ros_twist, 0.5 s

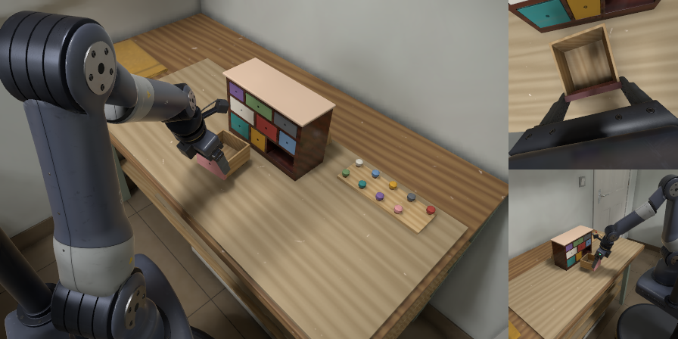R 381 276 84, 33 11 -94, 32 -95 0, 93. Base. Camera 116 -354 747, 37 59 -72, 85 -52 1

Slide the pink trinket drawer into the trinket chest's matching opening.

twist: {linear: {x: 0.113, y: -0.141, z: -0.006}, angular: {x: 0.02, y: 0.00, z: -0.24}}
gripper: {position: 0.084}
cmd_vel: {linear: {x: 0.000, y: 0.000}, angular: {z: 0.000}}
